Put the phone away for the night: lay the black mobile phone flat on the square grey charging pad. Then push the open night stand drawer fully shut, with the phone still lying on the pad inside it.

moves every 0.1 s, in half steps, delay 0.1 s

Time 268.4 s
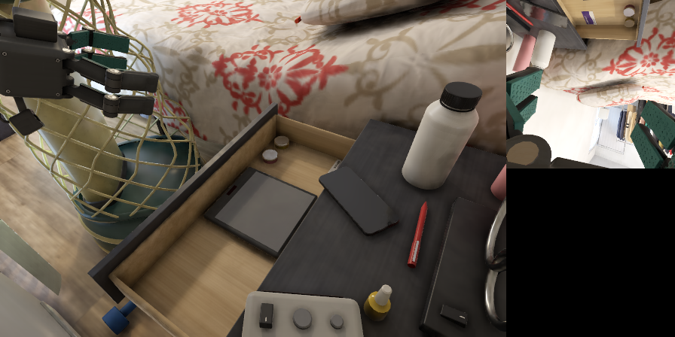C544 R461546342576543549448496585112e467412318

hold
R505502503496498501500
R516510503491492503500
R527516506483486506500
R538522506477482506497
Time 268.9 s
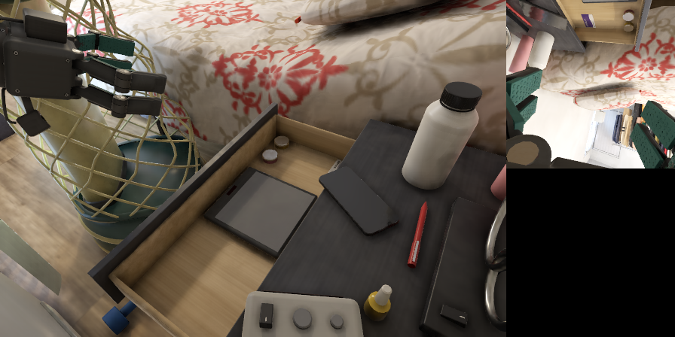C544 R463547343574545550445498584112e468411319

R542524507475480506500
R545526508473480509500
R545526508472480509500
R544526506471478508500
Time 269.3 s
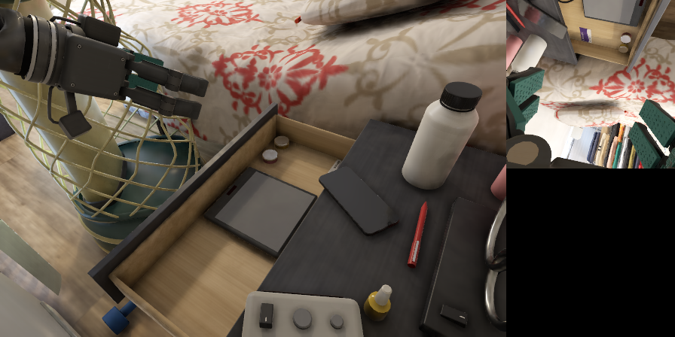C544 R473554344563560550432511573109e476407327

R546526506471478508500
R546526506472480509497e550488561
R545526508473480509507e553492565
R545526508471478508500e552494567
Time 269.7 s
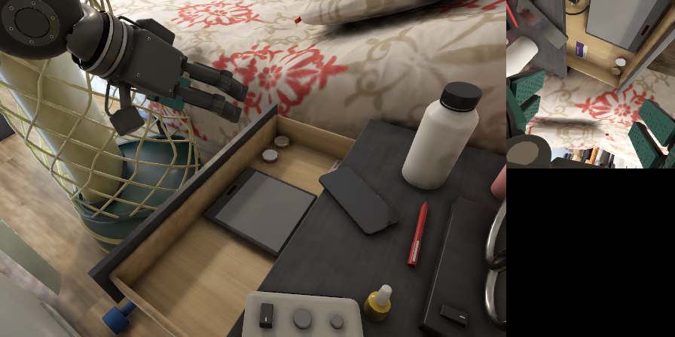C544 R484560345551573545420520557106e486404338

R546526506471478508500
R546526504473480507500
R544526506473480507500
R544524506471480508497
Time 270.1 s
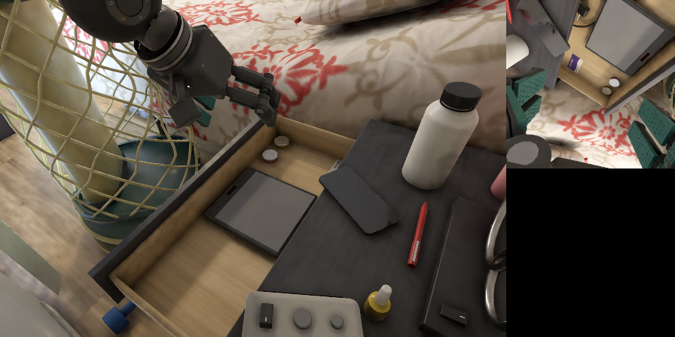C544 R494566346540584536411526538106e496403352

R546524506471480508500e552510588
R546526506472480509500
R544526506472478509500
R546526504471478508500
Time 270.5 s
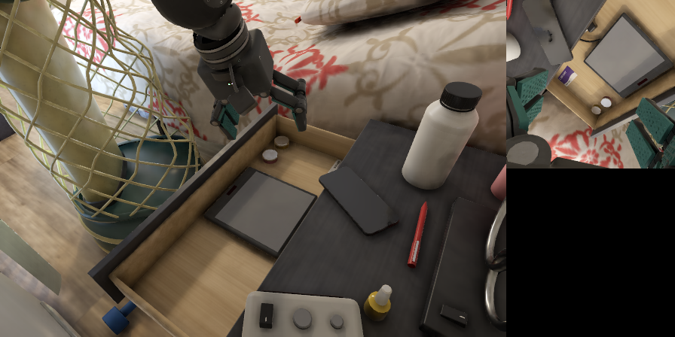C544 R505572347529593523405525517103e507406370

R546526504473480507500
R546524506473480507496
R544524506471478508500
R546526506471478508500
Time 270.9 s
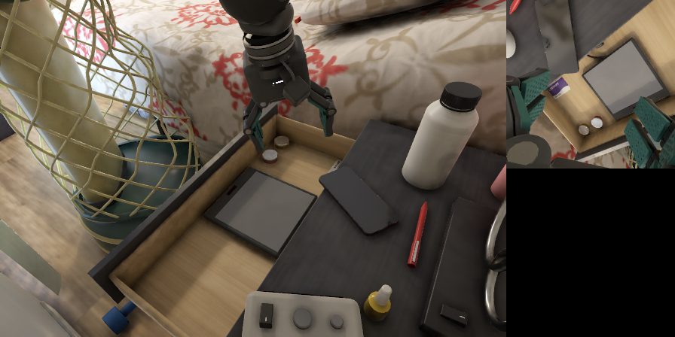C544 R515578348521598507402521496099e516412390

R546526504471480508500
R546524504472480505500
R546524506472480505500
R546524504473480507497
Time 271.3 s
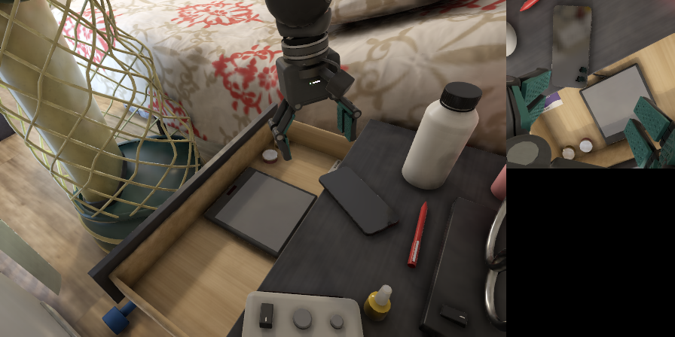C544 R525584349516598489404513477099e523422412

R540522506475480506500
R533518504478484505500
R527514504484488503500
R517508501488492502500
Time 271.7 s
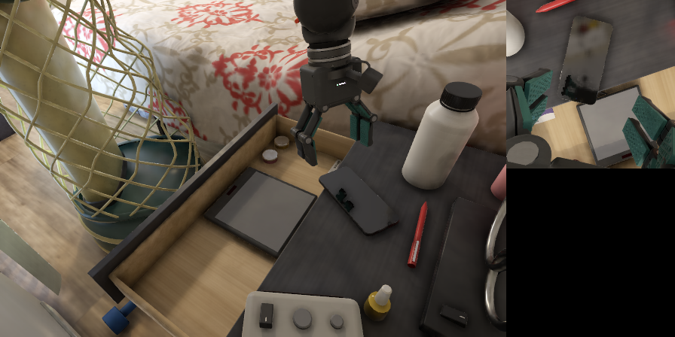C544 R534589350513596474407503462096e525434431

R511504501492496501500
hold
hold
hold
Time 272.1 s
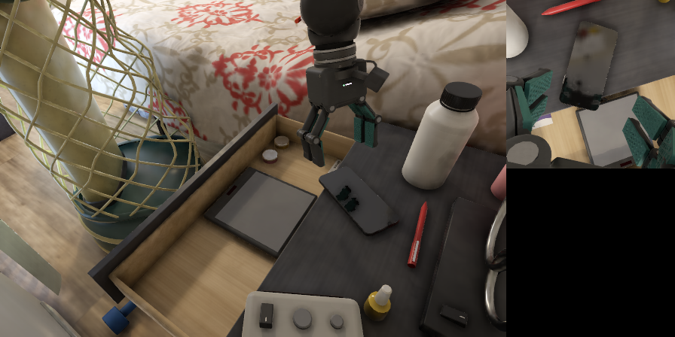C544 R536590350513594470408500460096e525438438

hold
hold
R499498498
hold
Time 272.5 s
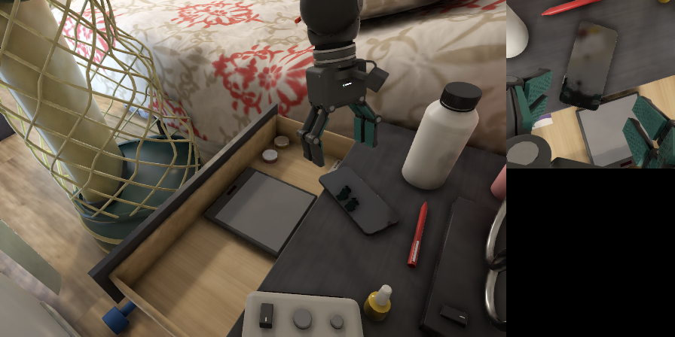C544 R536590350513594470408500460096e525438438

hold
R500502500
R509512489
R519526475500498500500
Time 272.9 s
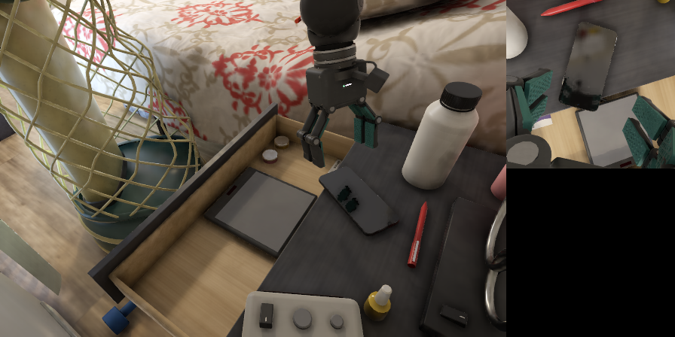C544 R536590349513594470408500460096e525438438

R528542463
R532550456500498500500
R526548458
R520542466
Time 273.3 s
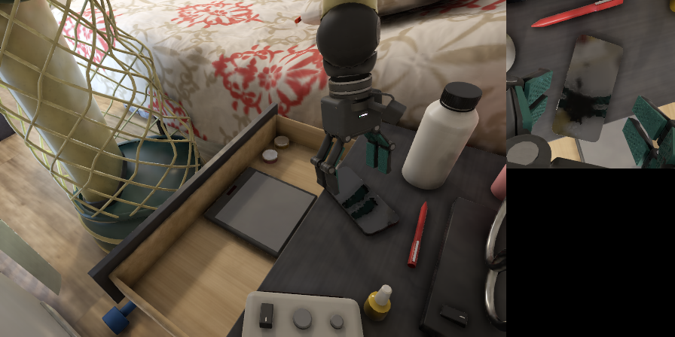C544 R542600341513595470409500458096e527445427

R513530477
R508520485
hold
R501500497
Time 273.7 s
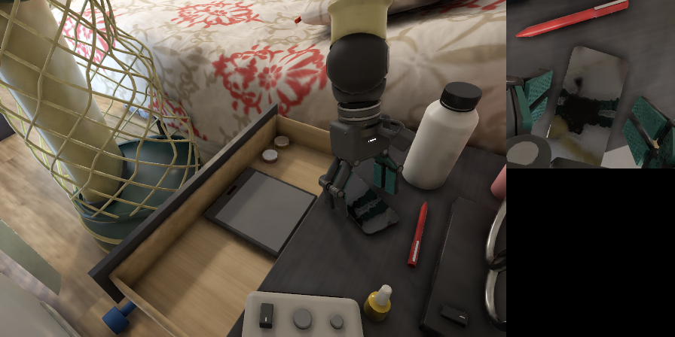C544 R545606336513595470409500458096e528452420

R500498500
R498498501500500500464
hold
hold
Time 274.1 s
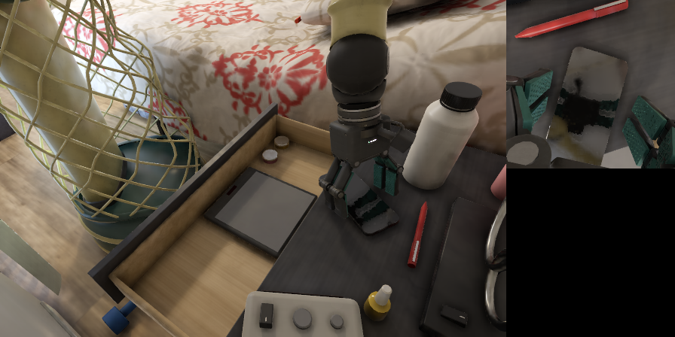C544 R545606335513595470409500458090e528452420

hold
hold
hold
R500496500
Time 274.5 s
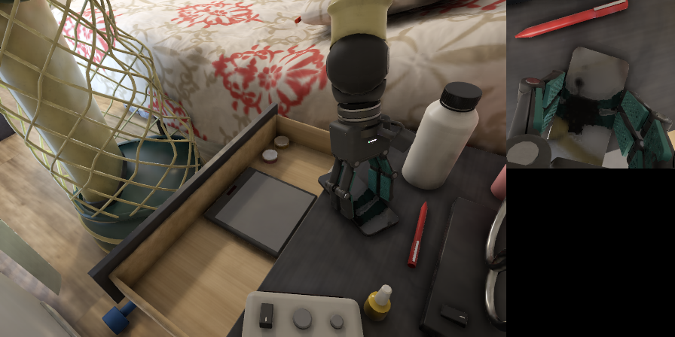C544 R545606336513595470409500458072e528452420

R499480503
R495460504500498500500
R477448512500488500500
R458452520500478500500
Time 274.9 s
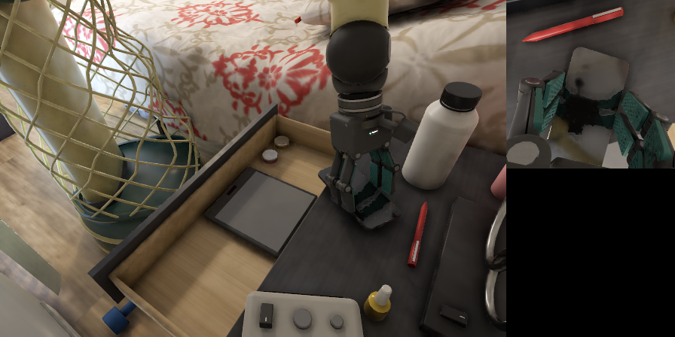C544 R544602336514595470409500458072e528449421

R454468521500478500500
R459486518500480500500
R470496512500484500500
R481496506500490500500
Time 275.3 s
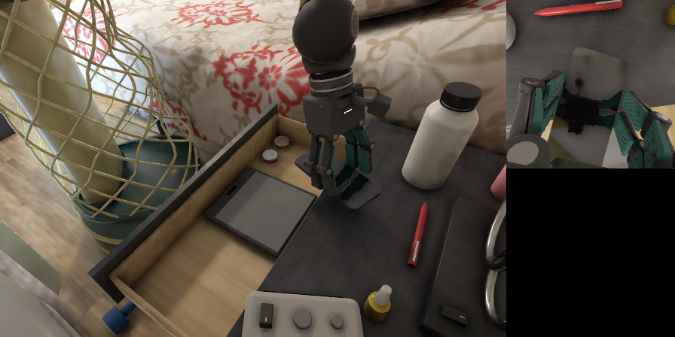C544 R534595340519595474418500442072e527451436

R489496506
R495498504500498500500
hold
hold
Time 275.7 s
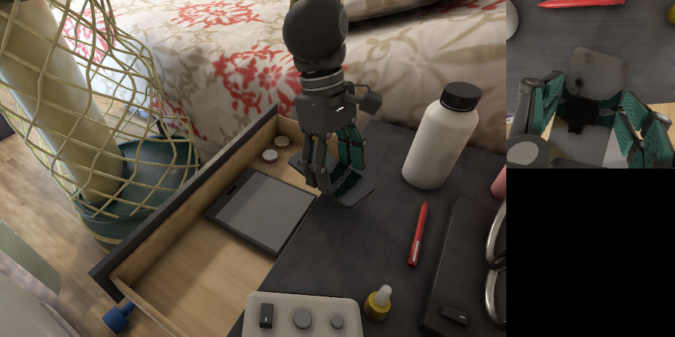C544 R532595341520595474420500439072e527453439

R480498509500494500500
R454498519500486500500
R432500529500478500500
R417508536500474500500
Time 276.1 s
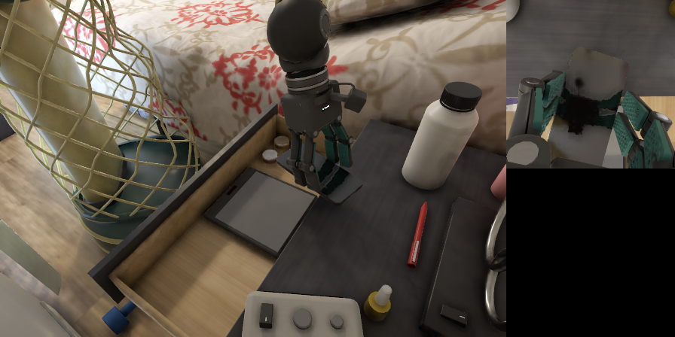C544 R526595344522595476425500434072e526456443

R416526538500474500500
R421546535500474500500
R437568527500480500500
R456584519500486500500
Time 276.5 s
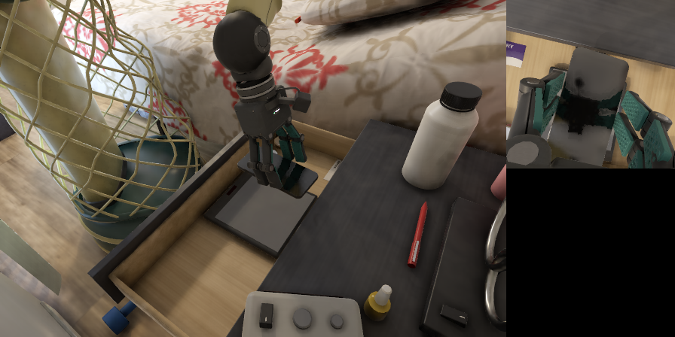C544 R508603352526595480440500420072e522473454

R474594511500492500500
R487592504
R496578501
R501560502
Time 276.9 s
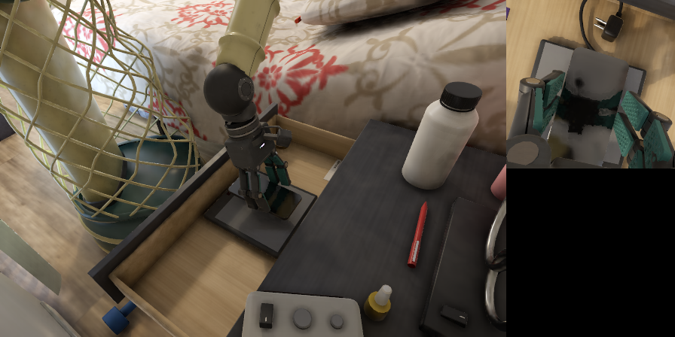C544 R504623354527595482444500417072e518493455

R499542503
R498528501500500500518
R500512500
hold
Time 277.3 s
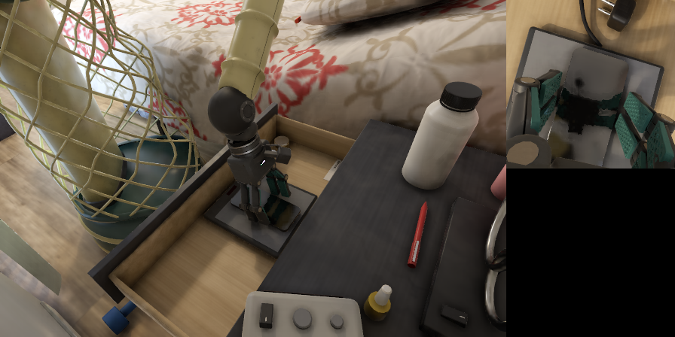C544 R504632354527595482444500417087e516501453

hold
hold
hold
R498476501
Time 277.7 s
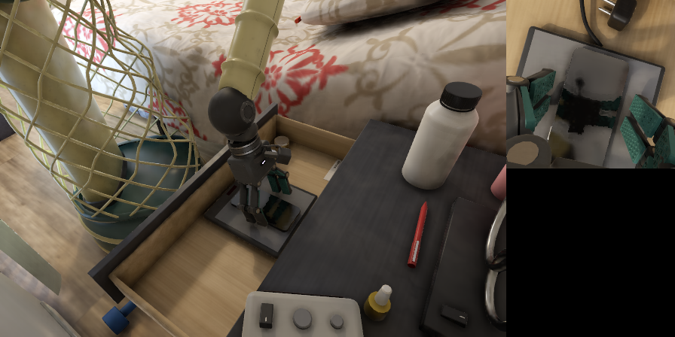C544 R504632354527595482444500417090e516501453

R498452501502502499466
R496434506508510497500
R492424509515520495460
R485424511520528496460
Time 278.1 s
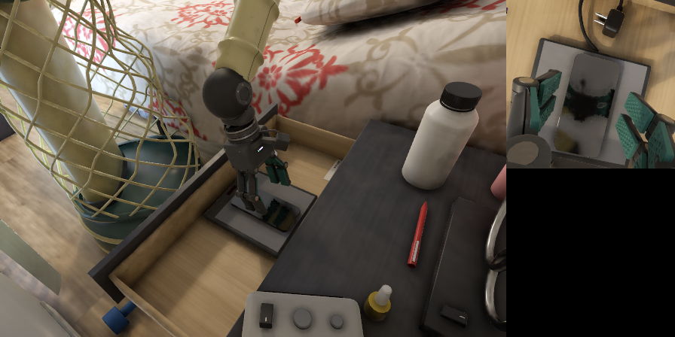C544 R503621355528595484439504421068e519494453

R476432516522530495460
R461442523523530494461
R448454534523530494500
R430472544523528494500
